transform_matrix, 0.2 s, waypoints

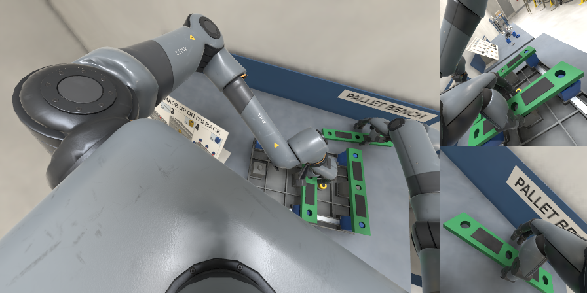R 711 -271 33, 0 1 -100, 88 47 0, 64, tips 16 6 124, 27 87 125, 6 87 124, -13 40 67. L 378 -149 110, -1 1 -100, -40 92 1, 42, tips 16 -17 124, 26 -76 125, 6 -76 125, -13 -42 57. Base. Head 36 68. Camera 96 33 687, 30 22 -93, 59 -81 0
right matrix: -0.471 0.882 0.000 0.711 0.882 0.471 0.009 -0.271 0.008 0.004 -1.000 0.033; gripper: 0.064; thumb: 0.016 0.006 0.124; index: 0.027 0.087 0.125; middle: 0.006 0.087 0.124; ring: -0.013 0.040 0.067
left matrix: -0.915 -0.403 -0.008 0.378 -0.403 0.915 0.009 -0.149 0.003 0.011 -1.000 0.110; gripper: 0.042; thumb: 0.016 -0.017 0.124; index: 0.026 -0.076 0.125; middle: 0.006 -0.076 0.125; ring: -0.013 -0.042 0.057
base: 0.000 0.000 0.000
head: 0.629 1.186

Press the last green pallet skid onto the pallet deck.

right matrix: -0.471 0.882 0.001 0.711 0.882 0.471 -0.006 -0.271 -0.006 -0.002 -1.000 0.019; gripper: 0.047; thumb: 0.016 0.016 0.124; index: 0.026 0.076 0.125; middle: 0.006 0.077 0.124
left matrix: -0.913 -0.408 0.001 0.378 -0.408 0.913 -0.003 -0.149 0.000 -0.003 -1.000 0.104; gripper: 0.028; thumb: 0.020 -0.048 0.115; index: 0.025 -0.060 0.122; middle: 0.006 -0.060 0.120
